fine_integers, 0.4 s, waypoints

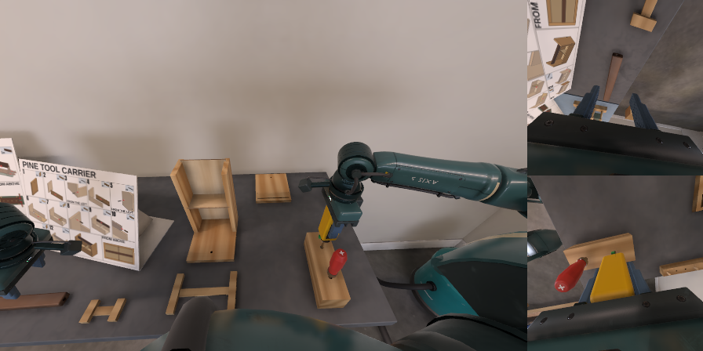R 338 -280 181, 0 0 -100, 97 -25 0, 42. L 429 429 160, 11 46 -88, -97 22 0, 55. Base. Head -17 40. Camera 111 -25 601, 73 -23 -64, -30 -96 0
33787,-27990,18071,-24859,-19177,-17,4181,42919,42945,16038,-16955,21301,4243,5471,0,0,0,-2999,7003

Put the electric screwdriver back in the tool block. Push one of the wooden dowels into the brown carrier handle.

33776,-28015,17057,-24854,-19172,-64,3200,42957,42926,16056,-16956,21300,4241,5471,-6,4,0,-2972,6988
